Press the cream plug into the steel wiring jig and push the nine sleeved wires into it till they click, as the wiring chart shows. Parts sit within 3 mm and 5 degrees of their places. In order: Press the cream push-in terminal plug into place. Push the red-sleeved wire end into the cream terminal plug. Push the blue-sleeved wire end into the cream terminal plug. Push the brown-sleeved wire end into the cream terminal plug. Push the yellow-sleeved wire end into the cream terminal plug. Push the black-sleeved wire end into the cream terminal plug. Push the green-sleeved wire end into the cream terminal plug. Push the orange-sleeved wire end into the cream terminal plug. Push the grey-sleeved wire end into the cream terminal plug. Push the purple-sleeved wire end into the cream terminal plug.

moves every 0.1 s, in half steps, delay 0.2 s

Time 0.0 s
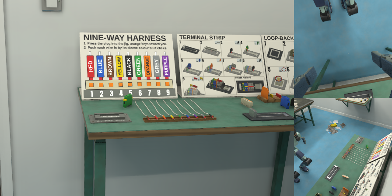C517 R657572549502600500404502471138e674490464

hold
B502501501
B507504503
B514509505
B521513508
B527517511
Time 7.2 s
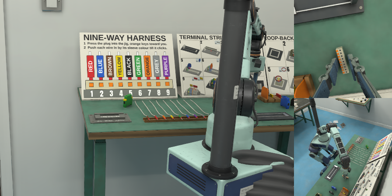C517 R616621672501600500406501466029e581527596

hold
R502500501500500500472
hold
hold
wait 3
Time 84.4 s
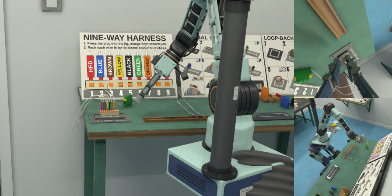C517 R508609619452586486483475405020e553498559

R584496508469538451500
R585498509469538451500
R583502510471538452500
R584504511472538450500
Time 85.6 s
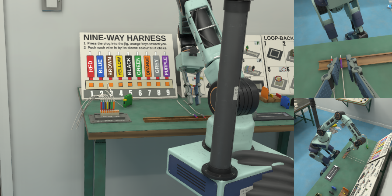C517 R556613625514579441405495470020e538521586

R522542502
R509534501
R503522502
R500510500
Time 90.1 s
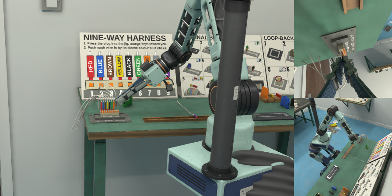C517 R484613617425564485522503402005e550504570

R500522500
R500524500
R500520500
hold
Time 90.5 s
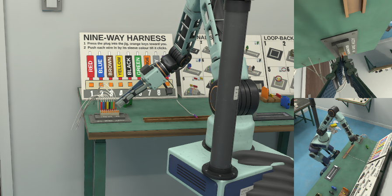C517 R484617617424563485522503403005e549506573

hold
R499502502500500500500
hold
hold
hold
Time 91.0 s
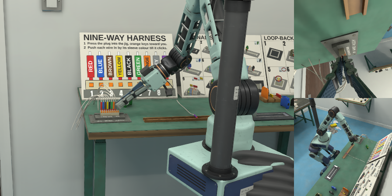C517 R484617617424563484522503403005e549506573

R500500500
hold
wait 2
R500500500500500500514
R500500500500500500509
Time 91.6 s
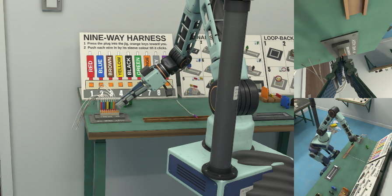C517 R484617617424563485522503403005e549506573

hold
hold
R503500502
R517496503499500497500
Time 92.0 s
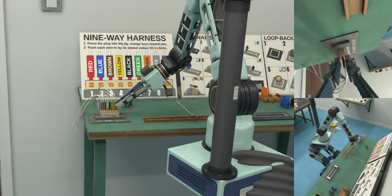C517 R484617617424563485522503403015e549506573

R536490506498504492500
R558480505487516478500
R571478503478530463500
R573478502471538455500
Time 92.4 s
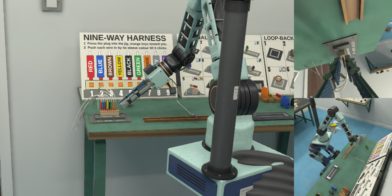C517 R493614618430570486514494401015e551503569

R572482504469540451505
R576486506468540448500
R576488506468540448500
R577490507468542448500
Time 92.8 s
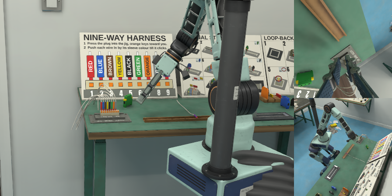C517 R507610618451586486483475405020e551498558

R578494510469542446500
R576500509468540448500
R577506507467542447500
R576508509468542448500
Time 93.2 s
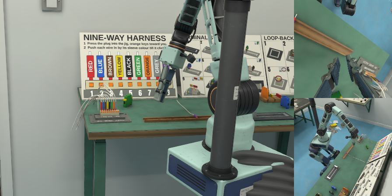C517 R524608619480595476445468423020e546500560

R571508510468540448500e449552561
R567512513468540448500
R563520512468540448500
R565526511471538452500
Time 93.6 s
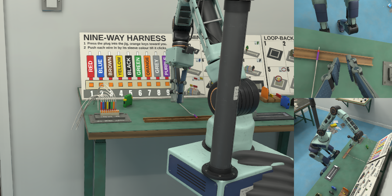C517 R541610622507588453412483455020e537510573

R562534509475532459500
R550542507485520475500
R531546502
R516538500
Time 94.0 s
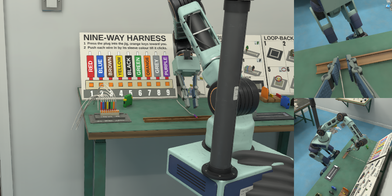C517 R552617623516577438403499475020e533525588

R506528501500500500500
R499514502
R499506502
hold
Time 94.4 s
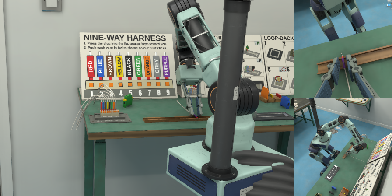C517 R554623624516576437403500475020e533529591

hold
R500498500500500500480
hold
R500500500
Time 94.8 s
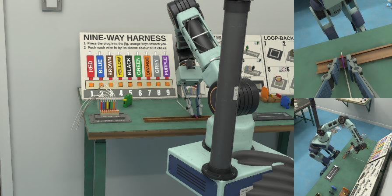C517 R554623624516576437403500475019e533528590

hold
hold
hold
R500496500
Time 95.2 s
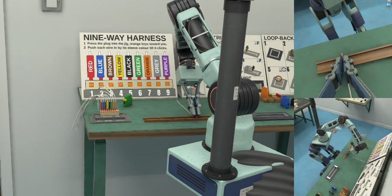C517 R554623624516576437403500475005e533528590

R500480500
R495462501503496502500
R481442500509488512500
R466430498515480525500
R455432494521470538500
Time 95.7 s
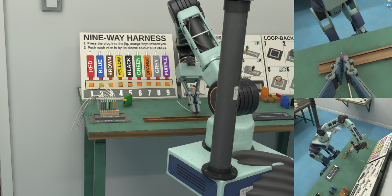C517 R553617624516578439404499473005e534523586

R444440492526462546500e532420416
R438452491529460548500e536428417
R435460491529460548500e542438423
R435468491528462550500e546450432
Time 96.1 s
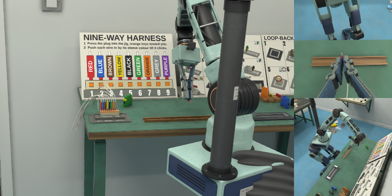C517 R543604623504590457417479449005e541506569

R433474490528462550500
R429478490530460551500
R426484491529460548500
R425492492529462548500
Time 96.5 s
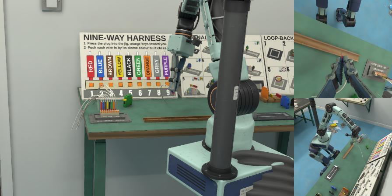C517 R528597621480595476446468422005e550497556

R425498492528462550500
R428504492528460550500
R428512492530460551500
R430522493530460551500
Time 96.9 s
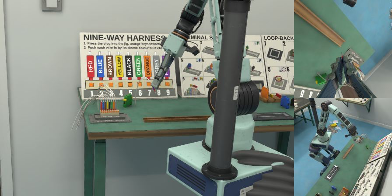C517 R512596619452587486483475405005e554495552

R431530494528464547500
R429538497522472537500
R433540499514482523500
R445544497507492511500
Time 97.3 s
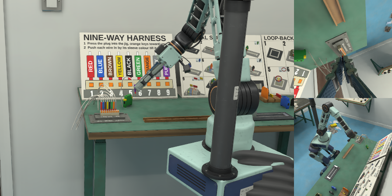C517 R497601618429569486516496401005e553499561

R462542498
R478536498
R489526498
hold
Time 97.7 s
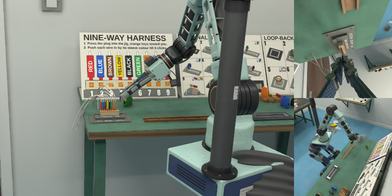C517 R486610618425564485522503402005e549503568

R501504498
hold
R500500500
R500500500500498500500
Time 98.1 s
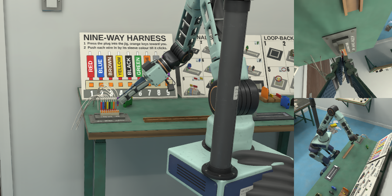C517 R485612617425564485521503402005e549504569

R500500500
R500504500
R498508499
R498512499e490506505
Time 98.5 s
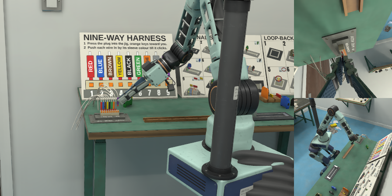C517 R485613617425564484522503403005e549504570

R500518500
R497520501
R497522501
hold
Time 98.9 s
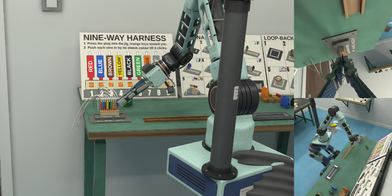C517 R485615617424564484522503403005e547505571

R500512500
hold
hold
R499502502500500500500
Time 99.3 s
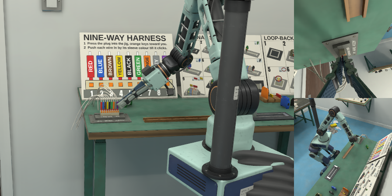C517 R485616617424563484522503403005e547506572

hold
hold
hold
R500500500500500500500
hold
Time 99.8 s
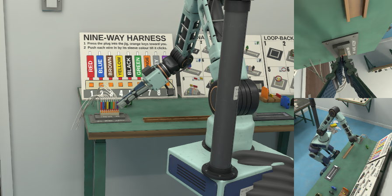C517 R485616617424563484523503403005e547506572

hold
hold
R500500500500500500514
R500500500500500500509
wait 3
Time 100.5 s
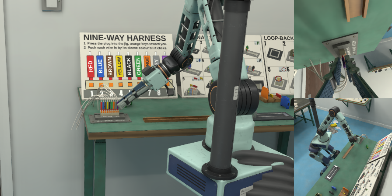C517 R485616617424563484523503403015e547506572

R511494502501500498500
R527486505499502497500
R546462509
R557438514500500500535
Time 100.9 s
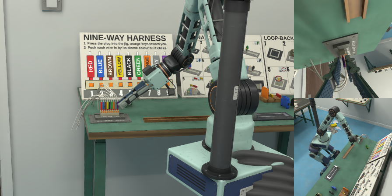C517 R489614618424564484522502402015e548505571

R561424516
R554422514
R542432511
R532446510
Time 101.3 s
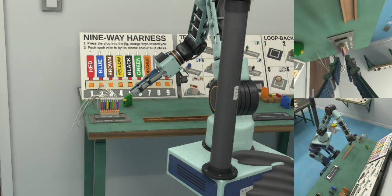C517 R500600621424564485522503402015e555500564

R517468506
hold
hold
R500500500500500500500
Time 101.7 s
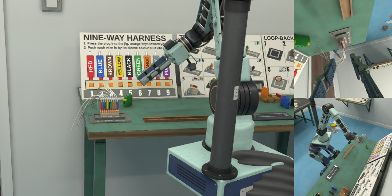C517 R505592622425564485522502402050e557498561

R500500500
hold
hold
hold
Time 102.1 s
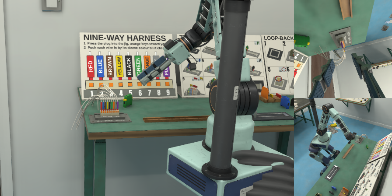C517 R505592622425564485522502402050e557498561

hold
hold
hold
hold
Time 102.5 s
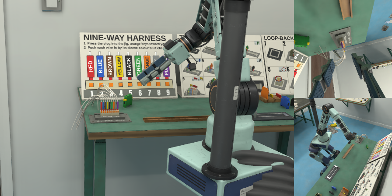C517 R504592622425564485522502402050e557498561

hold
hold
hold
hold
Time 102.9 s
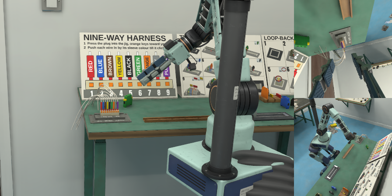C517 R504592622425564485522502402050e557498561

done
